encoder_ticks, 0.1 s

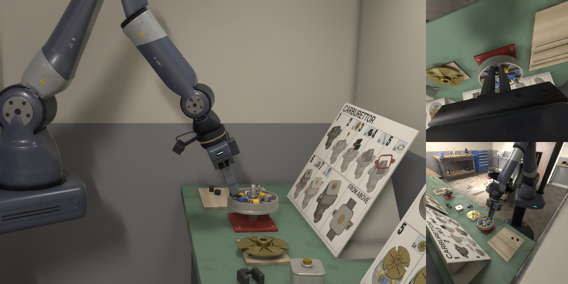R joints 37 38 104 10 16 -16, 443 -275 907, 34 -20 -92, 51 86 0, 12. Torso joints 535. Camera -357 -1246 1276, 59 78 -20, 80 -60 2
2469,2480,3230,2165,2225,1868,12,535

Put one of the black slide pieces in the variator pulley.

2469,2487,3230,2167,2217,1865,6,535
